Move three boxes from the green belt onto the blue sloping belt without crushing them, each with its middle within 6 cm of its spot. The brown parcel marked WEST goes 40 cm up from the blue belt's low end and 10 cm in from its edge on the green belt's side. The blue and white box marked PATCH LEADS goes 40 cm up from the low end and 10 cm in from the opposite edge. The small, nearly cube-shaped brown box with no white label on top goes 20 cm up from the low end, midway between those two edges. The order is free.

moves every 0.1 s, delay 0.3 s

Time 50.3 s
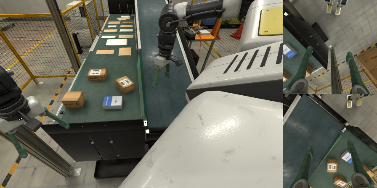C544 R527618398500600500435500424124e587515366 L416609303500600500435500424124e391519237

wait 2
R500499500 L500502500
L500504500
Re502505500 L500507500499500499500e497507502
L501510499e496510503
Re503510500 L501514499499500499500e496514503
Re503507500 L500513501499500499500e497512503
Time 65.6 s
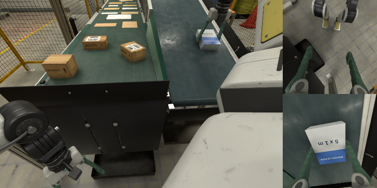C544 R598577447498599512600501503104e583494357 L450644274529592475435500424124e398552232

hold
hold
hold
R500487498
R497474495
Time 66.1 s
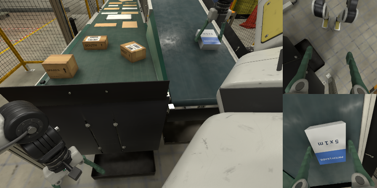C544 R598578447498599512600501503124e583494357 L450644274529592475435500424124e398552232

R481471496502498498500
R465477498504495497500
R454484501505493496500
R450490503506493496500
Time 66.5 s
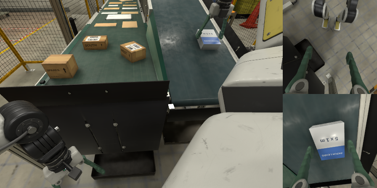C544 R597571445498599512600501503124e583491355 L450644274529592475435500424124e398552232

R449494504505492497500
R448495504505492498500
R448496504505492498500e485493497
R448497504505492499500
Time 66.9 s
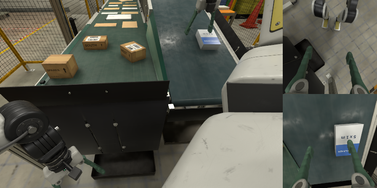C544 R577564446503598521599495513124e577480350 L450644274529592475435500424124e398552232

R448499504504492500500
R447501504504491500500e487504504
R447502504504491501500e491508507
R448503504504492502500e490509507
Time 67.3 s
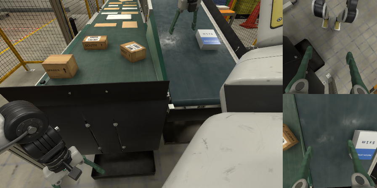C544 R554563448502596528596490525124e569477349 L450644274529592475435500424124e398552232

R448504503503492503500e488509507
R448506503503491503500e486509507
R448507504503491504500e486509506
R447508504503491505500e488514509
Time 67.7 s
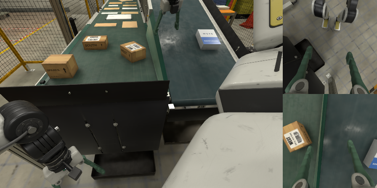C544 R530564449497594533593490536124e563479351 L450644274529592475435500424124e398552232

R448510504503491506500
R449512505503492507500
R450515505503492507500
R454517505502492507500
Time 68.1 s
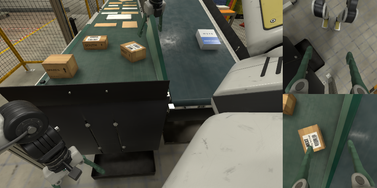C544 R507567450487592536587493548124e555484355 L450644274529592475435500424124e398552232

R466519505502494506500
R480518504502496504500
R491510502
R498503501500499501500
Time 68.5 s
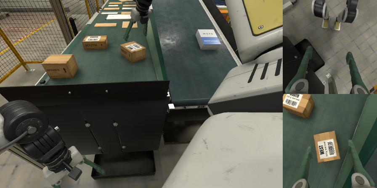C544 R486574452475590537582499558124e548491358 L450644274529592475435500424124e398552232

hold
hold
hold
R500500500
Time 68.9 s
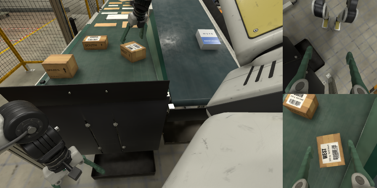C544 R483578453472588537580501560124e547495360 L450644274529592475435500424124e398552232

R498504499
R496512498500500501500
R495520499
R496524502
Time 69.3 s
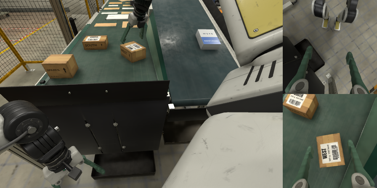C544 R483578453471588537580501560124e547495360 L450644274529592475435500424124e398552232

R496522504
R497517504
R498510502
hold
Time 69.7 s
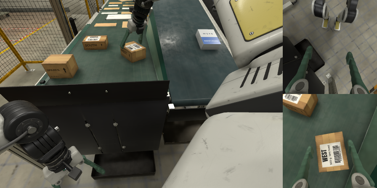C544 R481585453471588537580502560124e546498362 L450644274529592475435500424124e398552232

R500500500
hold
hold
R500500500500499500488
hold
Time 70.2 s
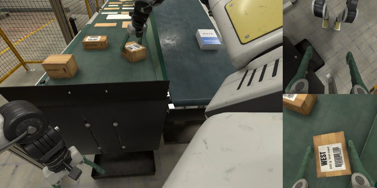C544 R480590454471588537580502560124e545501363 L450644274529592475435500424124e398552232

hold
hold
hold
R500500500500500500495
hold
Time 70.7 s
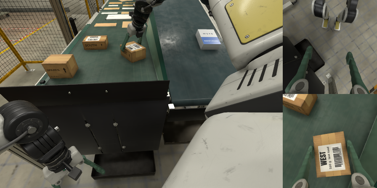C544 R480590454470588537579502561115e545501363 L450644274529592475435500424124e398552232

hold
R502489498501501500500
R504477496501502500500
R506465493502505500500
